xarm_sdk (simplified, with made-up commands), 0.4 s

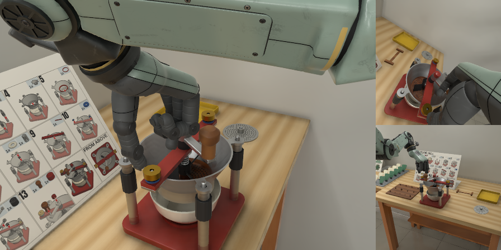R 664 163 219, 0 1 -100, -8 -100 -1, 26, tips 20 25 149, 20 87 150, 8 52 90, -13 48 80. Base. Camera 387 444 482, 53 -68 -50, -80 -61 -2
arm.set_servo_cartesian([664.0, 162.6, 219.1, -179.7, -0.3, -4.3])
arm.set_gripper_position(191)
arm.move_thumb(19.7, 25.0, 148.5)
arm.move_index(20.0, 87.5, 150.0)
arm.move_middle(8.0, 52.4, 89.6)
arm.move_ring(-13.1, 48.4, 79.9)
base.move(0.0, 0.0, 0.0)

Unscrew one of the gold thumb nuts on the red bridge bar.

arm.set_servo_cartesian([669.2, 169.1, 192.4, -179.9, 0.0, 6.2])
arm.set_gripper_position(156)
arm.move_thumb(19.4, 28.0, 148.4)
arm.move_index(19.7, 84.0, 149.9)
arm.move_middle(8.0, 52.8, 89.8)
arm.move_ring(-14.1, 48.4, 79.9)
